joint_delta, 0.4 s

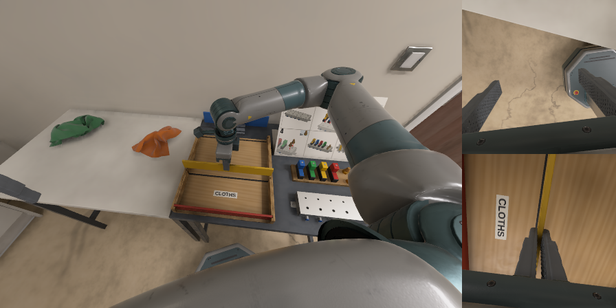R joints 85 32 -95 125 -98 86 26, 465 -98 90, 0 0 -100, 92 -38 0, 7. L joints -6 103 16 127 106 -90 39, 396 467 263, 0 0 -100, 0 -100 0, 128. Torso joints 728. Base. Head -16 52. Camera 127 -18 618, 59 -17 -79, -27 -96 0

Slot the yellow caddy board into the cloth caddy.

R489499494500486495503493 L501499500500500500500500 B500500500 E500500
